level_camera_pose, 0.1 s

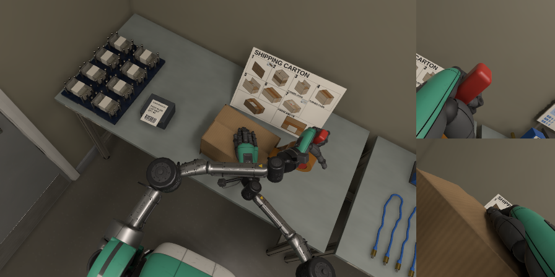R 215 1145 499, 0 77 64, -4 -64 77, 3, tips 37 97 92, 17 113 121, 2 116 124, -10 111 120, -33 105 101. L 462 868 402, 97 22 0, -4 17 -99, 49, tips -19 26 107, 21 -41 65, 4 -37 66, -9 -31 63, -25 -69 109. Base. Camera 2122, 7 91 42, 100 -8 0
R554786375500577564496436577003t500500500i500500500m500500500r500500500l500500500 L615717350597522500496517401049t500500500i500500500m500500500r500500500l500500500 B500500500

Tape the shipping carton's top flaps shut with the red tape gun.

R554791375500580559497441580000t500499501i498490504m499489503r501490503 L615715351598521500496516401050t501499501i500498497m500500499r500499497
